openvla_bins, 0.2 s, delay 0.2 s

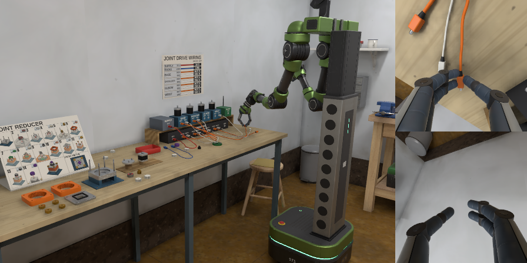R 767 -415 2883, -22 39 89, -87 33 -36, 25, tips 0 -21 145, 12 20 146, -12 20 146. L 359 -53 2694, 0 96 29, -100 -2 6, 6, tips 0 11 145, 12 -12 146, -12 -12 147. Base. Camera 1443, 0 -97 -24

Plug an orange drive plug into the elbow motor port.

128 128 128 128 128 128 49 128 128 128 128 128 128 128 128 128 119 100 106 131 111 126 0 128 128 128 128 128 128 128 128 128 128 128 128
